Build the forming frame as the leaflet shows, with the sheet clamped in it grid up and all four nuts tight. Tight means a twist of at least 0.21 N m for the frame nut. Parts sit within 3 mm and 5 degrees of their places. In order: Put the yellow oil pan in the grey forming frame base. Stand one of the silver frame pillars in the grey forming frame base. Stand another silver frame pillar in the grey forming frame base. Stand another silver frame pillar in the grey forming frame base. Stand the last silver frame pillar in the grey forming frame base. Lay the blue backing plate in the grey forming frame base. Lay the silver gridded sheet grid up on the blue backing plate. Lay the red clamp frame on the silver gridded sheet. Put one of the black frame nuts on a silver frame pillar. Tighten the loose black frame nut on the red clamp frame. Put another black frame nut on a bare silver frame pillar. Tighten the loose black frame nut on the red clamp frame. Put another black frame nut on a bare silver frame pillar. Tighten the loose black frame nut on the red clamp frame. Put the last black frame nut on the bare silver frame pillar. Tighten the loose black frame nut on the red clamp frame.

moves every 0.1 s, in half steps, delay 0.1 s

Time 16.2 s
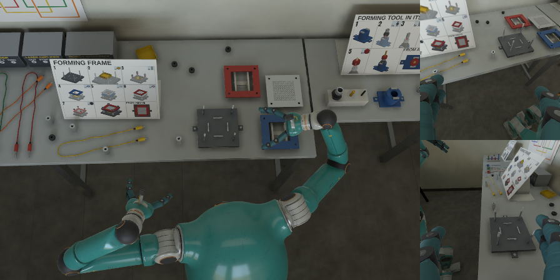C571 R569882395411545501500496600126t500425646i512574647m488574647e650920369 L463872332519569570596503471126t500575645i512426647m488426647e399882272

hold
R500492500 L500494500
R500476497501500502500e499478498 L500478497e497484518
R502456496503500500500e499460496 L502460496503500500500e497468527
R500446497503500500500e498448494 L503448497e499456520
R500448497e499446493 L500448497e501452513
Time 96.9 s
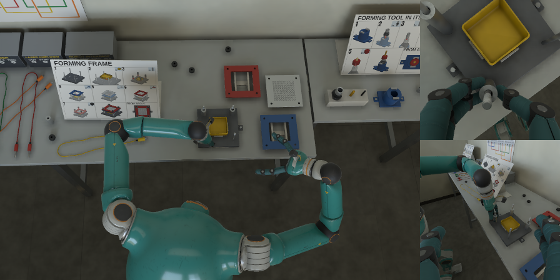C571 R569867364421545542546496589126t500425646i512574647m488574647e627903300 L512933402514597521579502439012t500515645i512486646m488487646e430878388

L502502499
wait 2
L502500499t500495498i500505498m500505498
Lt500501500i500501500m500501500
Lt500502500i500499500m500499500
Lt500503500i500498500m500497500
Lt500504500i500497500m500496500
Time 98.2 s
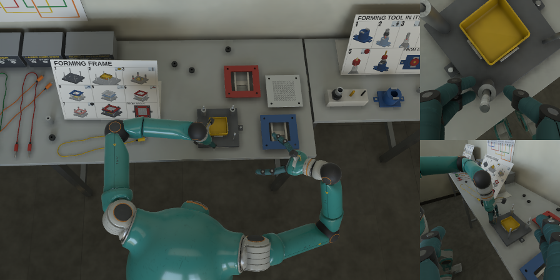C571 R569867364421545542546496589126t500425646i512574647m488574647e627903300 L512934402514597521579502439041t500529645i512470646m488471646e430879388

L498486501
L498462501
L498434501
L497412500
L483404502
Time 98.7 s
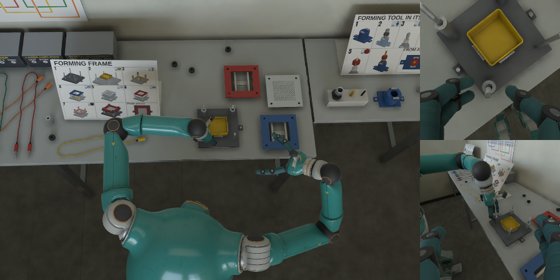C571 R569867364421545542546496589126t500425646i512574647m488574647e627903300 L512923402514597521579502439044t500531645i512470646m488470646e430875388

L461408504
L440418507
L428426509500498500500
L421430510
L420432511501498502500
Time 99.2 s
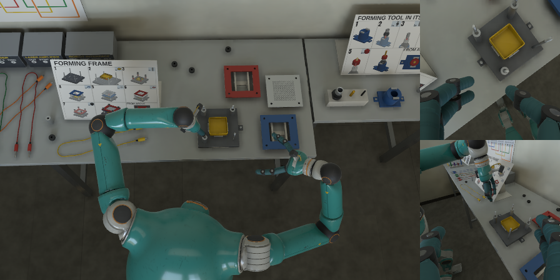C571 R569867364421545542546496589126t500425646i512574647m488574647e627903300 L498900404515596522580501440044t500531645i512470646m488470646e420862386

L417440511
L411448511502500499500
L404460512502498499500e422478456
L401470511e421478449
L400480513
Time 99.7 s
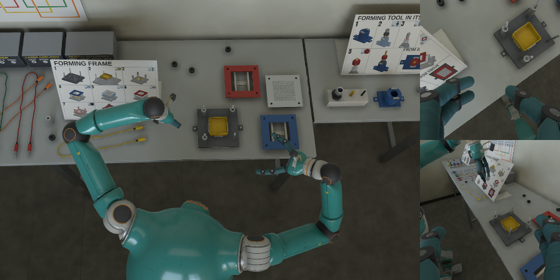C571 R569867364421545542546496589126t500425646i512574647m488574647e627903300 L474885406515596523581502441044t500531645i512470646m488470646e400855376

L397490513500498500500
L397500513502498499500
L397506513
L397506513500498500500
L398506514
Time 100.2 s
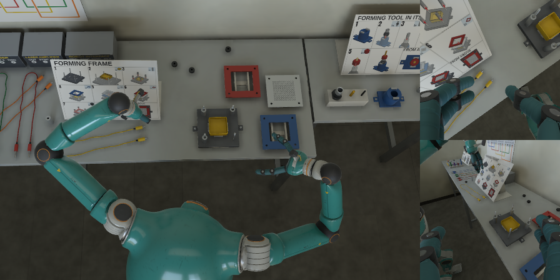C571 R569867364421545542546496589126t500425646i512574647m488574647e627903300 L445884409516596524581501442044t500531645i512470646m488470646e379853359

L398508514502498499500
L397508513
L397506513502498499500
L398506514502498499500
L398508514
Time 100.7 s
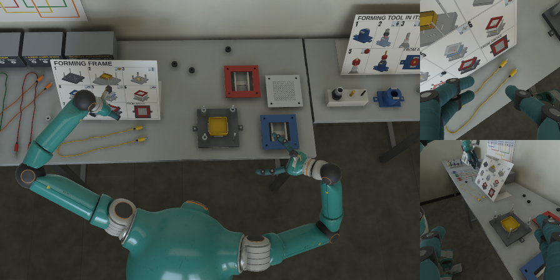C571 R569867364421545542546496589126t500425646i512574647m488574647e627903300 L416886413516595526582501443044t500531645i512470646m488470646e368848339

L398508514502498499500
L398510514
L398516514503498500500
L400524516
L401532514502498499500
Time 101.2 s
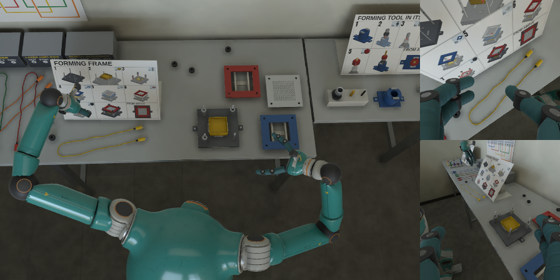C571 R569867364421545542546496589126t500425646i512574647m488574647e627903300 L387889416516595527583502445044t500531645i512470646m488470646e366843328

L407542512
L410552512502498499500
L417562511
L423570512501498502500
L425574512503496500500
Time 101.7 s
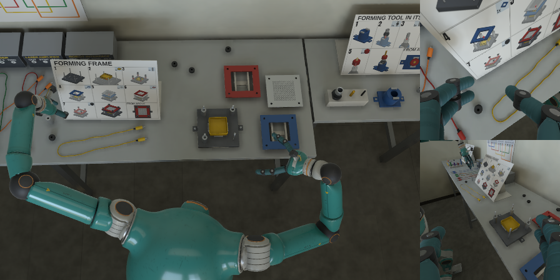C571 R569867364421545542546496589126t500425646i512574647m488574647e627903300 L362903419517594528584501446044t500531645i512470646m488470646e366845329

L427576510
L428574509
L437570510500498500500
L456558507
L480542501
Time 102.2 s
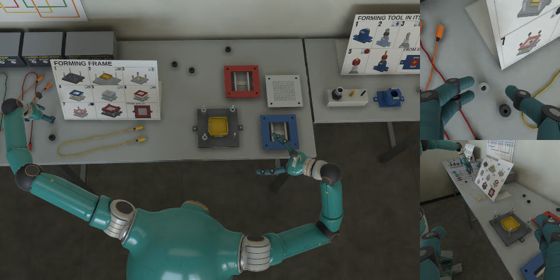C571 R569867364421545542546496589126t500425646i512574647m488574647e627903300 L344922421517594529585501447044t500531645i512470646m488470646e366854338

L494524500
L500510500
hold
hold
L500500500502500499500
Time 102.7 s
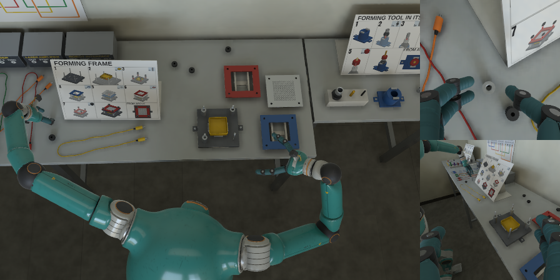C571 R569867364421545542546496589126t500425646i512574647m488574647e627903300 L342927421516594529585501447044t500531645i512470646m488470646e366857340

hold
hold
hold
L500512500
L500524500
L500532500
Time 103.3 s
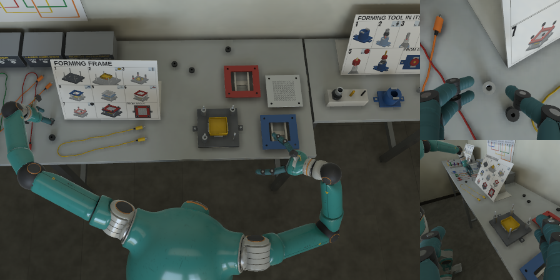C571 R569867364421545542546496589126t500425646i512574647m488574647e627903300 L342928421517594529585501447044t500531645i512470646m488470646e366857340

L502536499
L502534499500500503500
L500526500
L500512500
L500504500
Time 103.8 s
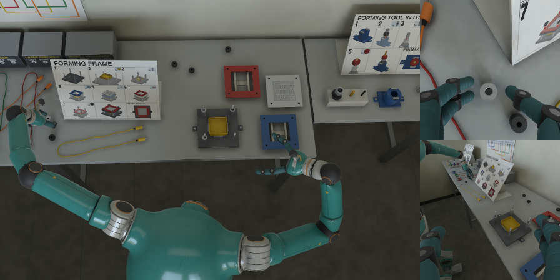C571 R569867364421545542546496589126t500425646i512574647m488574647e627903300 L342936421516594529585502447044t500531645i512470646m488470646e366860341

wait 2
Lt500497500i500504500m500504500
Lt500496500m500505500
Li500504500
Lt500496500i500504500m500505500
Lt500496500i500504500m500505500
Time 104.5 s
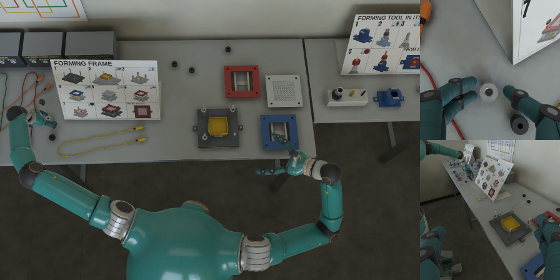C571 R569867364421545542546496589126t500425646i512574647m488574647e627903300 L342937421516594529585502447036t500527645i512473646m488474646e366860341

Li500504500m500505500
Lt500496500i500504500m500505500
Li500504500m500505500
Lt500497500i500504500m500505500
Lt500497500i500504500m500505500
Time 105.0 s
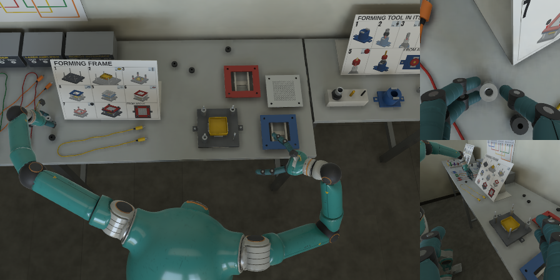C571 R569867364421545542546496589126t500425646i512574647m488574647e627903300 L342937421516594529585502447024t500522645i512479646m488481646e366860341

Lt500497500i500504500m500505500
Lt500497500i500504500m500505500
Lt500497501i500504501m500499500
Lt500497501i500504501
Lt500502500i500505500m500498500
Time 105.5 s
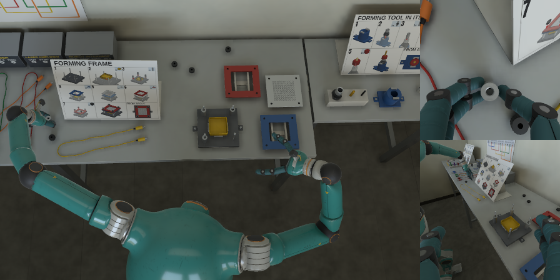C571 R569867364421545542546496589126t500425646i512574647m488574647e627903300 L342937421516594529585502447016t500518645i512484647m488485647e366860341

Lt500498499i500502499m500503499
L500502500t500493497i500505497m500507498
Lt500488496i500507497m500510497
Lt500488496
Lt500492497i500506498m500506498
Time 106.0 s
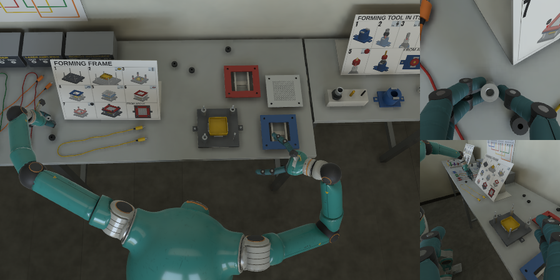C571 R569867364421545542546496589126t500425646i512574647m488574647e627903300 L342937421516594529585502447013t500517645i512486646m488487646e366860341

hold
hold
L500480500
L504460499
L527450498500502500500t500492497
L557454496
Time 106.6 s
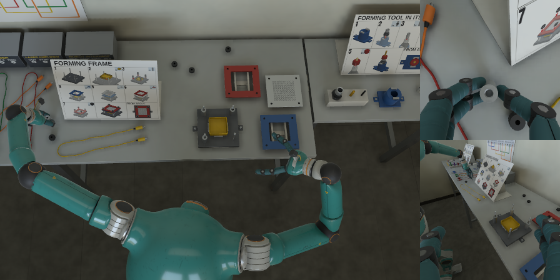C571 R569867364421545542546496589126t500425646i512574647m488574647e627903300 L342933421516594529585502447013t500516645i512486646m488487646e366858340

L582464490500504500500t500490496i500508497m500507497
L596474488500504500500t500489496i500509497m500508497
L601480489500504500500m500509497
L604482489499504498500
L603482487499504498500
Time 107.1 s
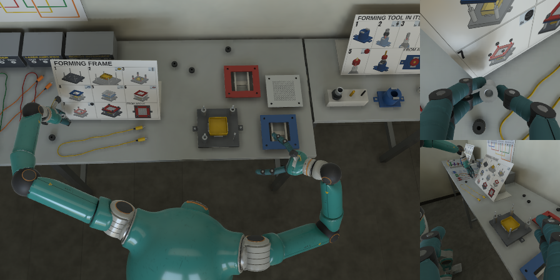C571 R569867364421545542546496589126t500425646i512574647m488574647e627903300 L365924419516594529583503445012t500516645i512486646m488487646e365848332

L601480489500504500500
L601480489500504500500
L601482489499504498500
L601482489499504498500
L601480489500504500500
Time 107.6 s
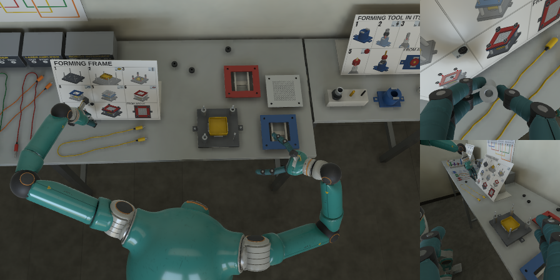C571 R569867364421545542546496589126t500425646i512574647m488574647e627903300 L393919417518594528581502442012t500516645i512486646m488487646e366846330

L601482489500506500500
L603482490
L601482492499504498500
L600484490500504500500
L601486489500504500500e521530558
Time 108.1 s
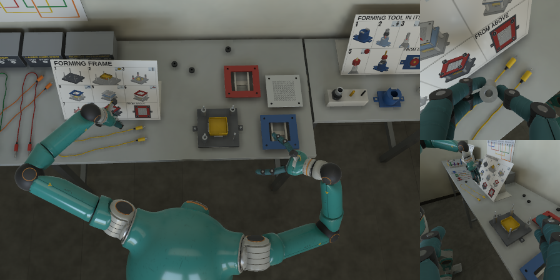C571 R569867364421545542546496589126t500425646i512574647m488574647e627903300 L422915414519594527579502438012t500516645i512486646m488488646e367852339

L603486490500504500500e528532566
L603486490500504500500e533538569
L601488489500504500500e546536574
L601492489500506500500e554532575
L603490490e564526574
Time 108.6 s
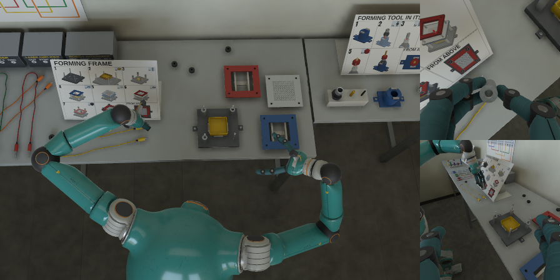C571 R569867364421545542546496589126t500425646i512574647m488574647e627903300 L450911412520594527577502436012t500516645i512486646m488488646e376861357

L603490490502504499500
L603490490502504499500
L601496489500504500500
L603494490500504500500
L603494490500504500500
